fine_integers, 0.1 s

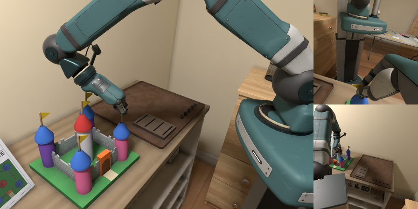R 480 -89 205, -29 -37 -88, -77 64 -1, 0, tips 15 39 125, 17 53 126, 6 44 69. Base. Camera 402 454 557, -4 -86 -51, -100 -1 9
48032,-8903,20506,11377,-24341,2976,0,1520,3923,12488,1692,5259,12597,612,4365,6914,0,0,0

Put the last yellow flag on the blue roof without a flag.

48026,-8890,20036,11404,-24421,2975,0,1597,4296,12393,1744,4875,12482,610,4365,6904,-5,-1,-4
